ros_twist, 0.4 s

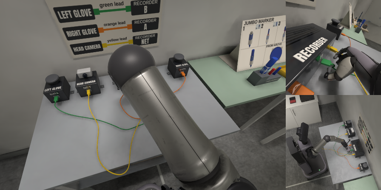R 595 -250 51, 49 -10 -87, -19 -98 0, 20, tips 14 17 90, 14 62 92, 5 37 63, -8 34 55. Base. Head -26 50. Camera 121 -35 569, 58 -29 -76, -44 -90 0

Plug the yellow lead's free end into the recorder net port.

twist: {linear: {x: 0.013, y: -0.004, z: -0.020}, angular: {x: 0.00, y: 0.01, z: 0.02}}
gripper: {position: 0.020}
thumb: {thumb_x: 0.000, thumb_y: 0.000, thumb_z: 0.000}
index: {index_x: 0.000, index_y: 0.000, index_z: 0.000}
middle: {middle_x: 0.000, middle_y: 0.000, middle_z: 0.000}
ring: {ring_x: 0.000, ring_y: 0.000, ring_z: 0.000}
cmd_vel: {linear: {x: 0.000, y: 0.000}, angular: {z: 0.000}}
head: {pan: 0.00, tilt: 0.00}
